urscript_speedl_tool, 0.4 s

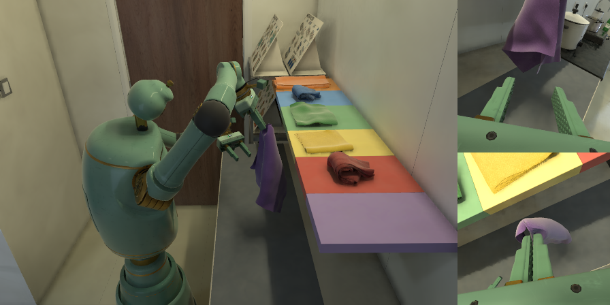R 98 482 1048, 52 85 -8, -22 4 -97, 2. L 33 685 1200, 50 28 -82, -86 0 -52, 50. Base. Camera 1767, -2 49 87, 100 3 0

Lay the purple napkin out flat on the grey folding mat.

speedl(in_tool([0.013, 0.009, 0.010, 0.00, 0.00, 0.00]), a=5) # right
rq_move(248) # right
speedl(in_tool([0.033, 0.047, 0.019, 0.46, -0.01, -0.13]), a=5) # left
rq_move(152) # left
set_base([0.000, 0.000, 0.000])
